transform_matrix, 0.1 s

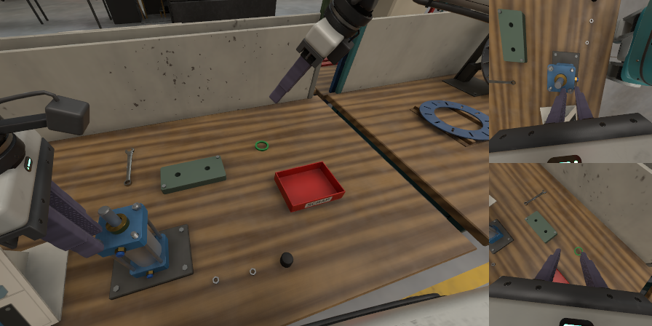R 566 -193 261, 35 35 -87, 71 -70 0, 50. L 308 183 203, 0 0 -100, -95 -31 0, 21. Base. Camera 147 -16 499, 66 -14 -74, -20 -98 0
right matrix: 0.611 0.709 0.351 0.566 0.615 -0.705 0.354 -0.193 0.498 0.000 -0.867 0.261; gripper: 0.050
left matrix: 0.307 -0.952 -0.001 0.308 -0.952 -0.307 -0.002 0.183 0.001 0.002 -1.000 0.203; gripper: 0.021
base: 0.000 0.000 0.000

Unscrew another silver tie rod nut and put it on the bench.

right matrix: 0.612 0.709 0.351 0.565 0.615 -0.705 0.354 -0.193 0.498 -0.001 -0.867 0.260
left matrix: -0.158 -0.987 -0.002 0.308 -0.987 0.158 -0.001 0.183 0.001 0.002 -1.000 0.203
